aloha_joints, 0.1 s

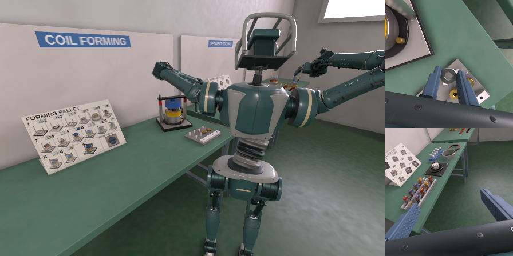R joints 33 138 -4 133 -78 34 48, 403 -321 445, 89 0 -47, 1 -100 0, 110. L joints -32 117 24 122 -85 62 52, 403 330 149, 18 2 -98, 11 -99 1, 28. Torso joints 365. Base. Camera -817 103 599, 88 20 -43, 23 -97 2
[-0.558, 2.039, 0.414, 2.131, -1.476, 1.084, 0.914, 0.26, 0.579, 2.408, -0.072, 2.328, -1.368, 0.590, 0.844, 1.00, 0.365, 0.000, 0.000, 0.000]

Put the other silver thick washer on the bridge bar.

[-0.448, 2.019, 0.419, 1.977, -1.349, 1.225, 0.778, 0.00, 0.578, 2.409, -0.072, 2.328, -1.368, 0.590, 0.845, 1.00, 0.365, 0.000, 0.000, 0.000]
